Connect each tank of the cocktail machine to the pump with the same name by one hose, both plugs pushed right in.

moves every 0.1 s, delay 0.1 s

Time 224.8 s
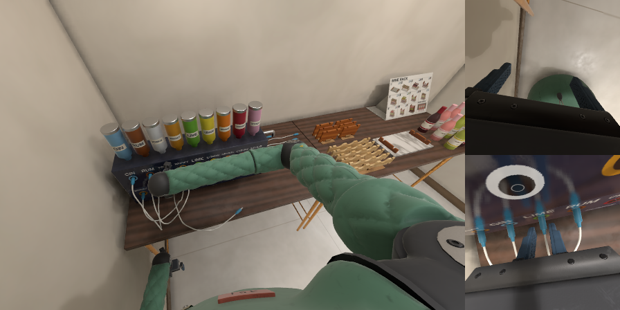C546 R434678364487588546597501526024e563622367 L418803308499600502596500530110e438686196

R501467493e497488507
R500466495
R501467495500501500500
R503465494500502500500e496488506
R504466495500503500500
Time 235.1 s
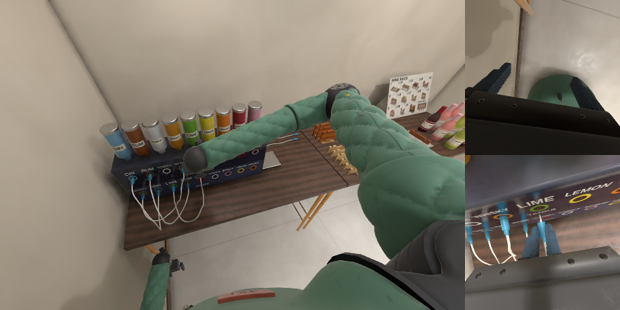C546 R467655371486588546596501527013e591574381 L417803308499600502596500530110e438686196

R502497501496501498500
R501497502497500499500
R500499502
R499500502
R498499502
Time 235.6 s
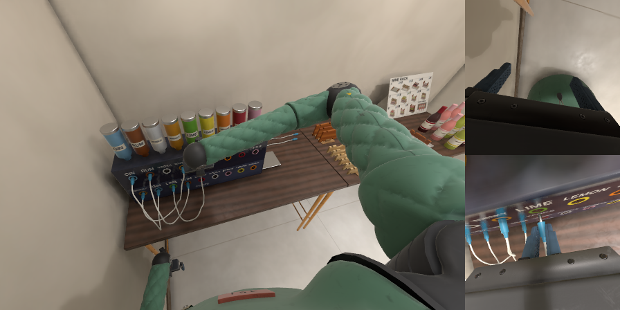C546 R468654373488590543597500526013e592574381 L418803308499600502596500530110e438686196

R498499503
R499498503
R499498503
R499498503
R499498503
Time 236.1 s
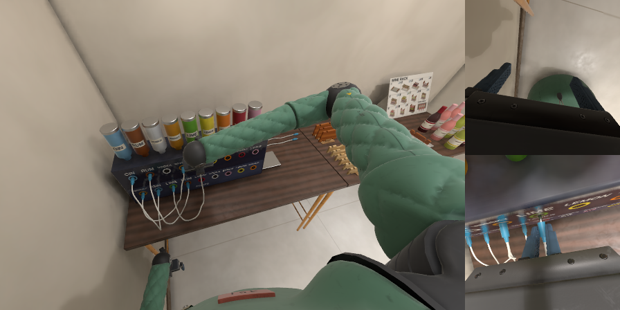C546 R467654374488590542597501526013e592574381 L418803308499600502596500530110e438686196

R500498504
R500498505
R499498505e496497501
R499498504
R499498504
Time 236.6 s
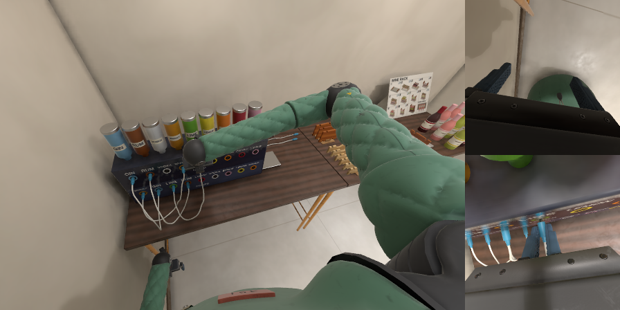C546 R467654376488590542596501527013e592573381 L418803308499600502596500530110e438686196

R499498505
R499498505
R499498506
R499498506
R499498505
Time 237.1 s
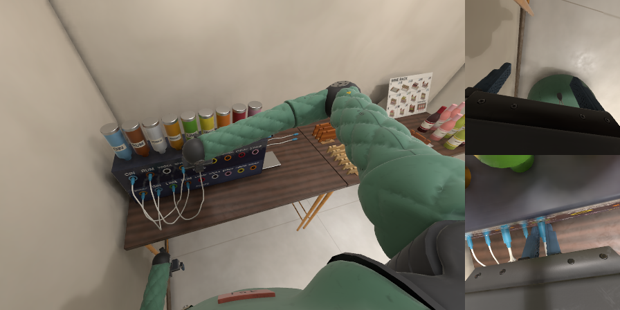C546 R466654378488590541596501527013e591573381 L417803308499600502596500530110e438686197

R499498505
R499498506
hold
R499498507502501500500
R500499500501500500500
